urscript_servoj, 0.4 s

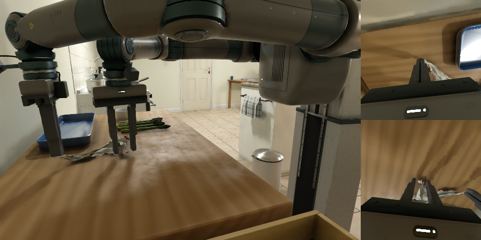R joints 91 -12 -96 58 -86 85 -41, 635 187 26, 0 0 -100, 93 36 0, 35. L joints 95 23 -101 53 100 -87 -139, 782 241 49, -3 -1 -100, 20 -98 0, 2. Torso joints 672. Base. Camera 539 742 235, -10 -96 -24, -99 11 -2
servoj([1.5894, -0.2091, -1.6684, 1.0121, -1.5047, 1.4915, -0.7234]) # right
rq_move(185) # right
servoj([1.6496, 0.4037, -1.7567, 0.9294, 1.7400, -1.5107, -2.4312]) # left
rq_move(252) # left
set_torso([0.672])
set_base([0.000, 0.000, 0.0000])

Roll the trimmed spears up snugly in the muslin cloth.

servoj([1.5763, -0.2054, -1.6771, 1.0155, -1.5130, 1.4788, -0.7231]) # right
rq_move(255) # left
